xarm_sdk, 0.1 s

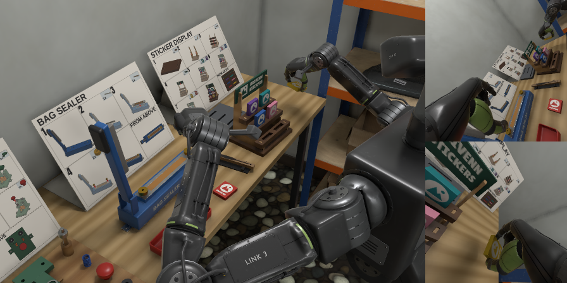R 631 -401 129, 13 -26 -96, 99 -1 13, 29, tips 15 16 124, 16 76 125, 6 45 63, -10 43 56, -22 42 51. L 434 237 301, 40 -11 -91, -78 48 -40, 41, tips 15 -8 124, 14 -85 125, 6 -43 74, -10 -41 66, -21 -39 60. Base. Camera -241 778 946, 60 -53 -60, -66 -75 0
right.set_servo_cartesian([631.3, -400.9, 129.2, 172.0, 15.1, 87.5])
right.set_gripper_position(255)
right.move_thumb(14.6, 16.4, 124.2)
right.move_index(15.7, 75.8, 125.4)
right.move_middle(6.5, 44.6, 63.2)
right.move_ring(-9.8, 42.7, 55.8)
right.move_little(-21.8, 41.7, 51.0)
left.set_servo_cartesian([434.2, 236.7, 301.1, -156.4, 5.9, -119.2])
left.set_gripper_position(362)
left.move_thumb(15.0, -8.4, 124.4)
left.move_index(14.5, -85.3, 125.4)
left.move_middle(6.4, -43.3, 73.9)
left.move_ring(-9.8, -40.7, 65.8)
left.move_little(-21.4, -39.1, 59.7)
base.move(0.0, 0.0, 0.0)

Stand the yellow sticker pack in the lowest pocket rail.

right.set_servo_cartesian([635.1, -401.8, 126.2, 172.2, 15.0, 87.6])
right.set_gripper_position(127)
right.move_thumb(15.8, 34.2, 121.2)
right.move_index(17.2, 59.0, 122.4)
right.move_middle(6.5, 44.7, 63.2)
right.move_ring(-10.0, 42.6, 55.8)
right.move_little(-21.5, 41.7, 51.1)
left.set_servo_cartesian([438.7, 235.5, 299.3, -156.6, 5.9, -119.3])
left.set_gripper_position(364)
left.move_thumb(14.7, -7.8, 124.4)
left.move_index(14.5, -86.1, 125.4)
left.move_middle(6.4, -43.5, 73.6)
left.move_ring(-9.9, -40.7, 65.9)
left.move_little(-21.3, -39.1, 59.8)
base.move(0.4, 0.2, 0.0)
